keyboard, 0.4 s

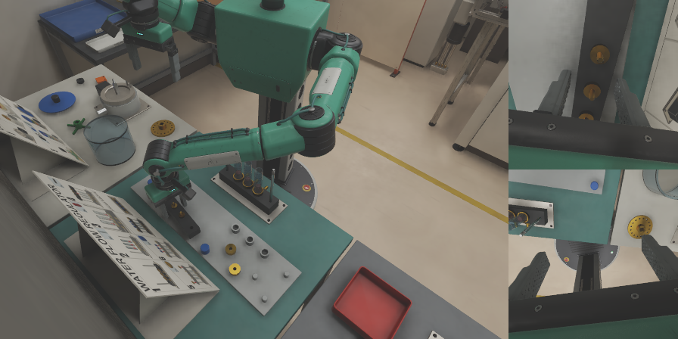R -241 466 742, 0 100 0, -91 0 42, 110. L -215 789 541, 0 100 0, -77 0 -64, 52. Camera 826, 2 75 66, 100 -2 0

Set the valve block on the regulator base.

L> f1 w1 x40
